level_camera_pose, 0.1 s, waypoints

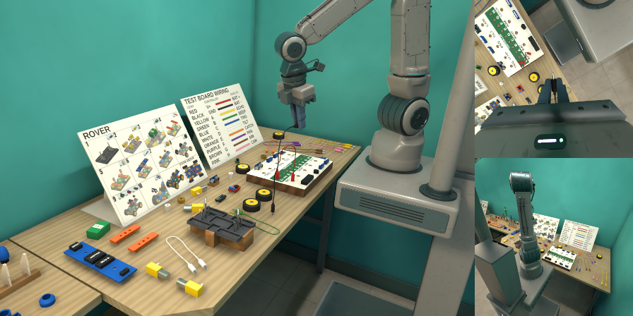R 188 314 1047, 21 97 13, 53 0 -85, 11. Base. Camera 609, 1 38 93, 100 -2 0
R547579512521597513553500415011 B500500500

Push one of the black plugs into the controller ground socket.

R539564512524597509533500406000
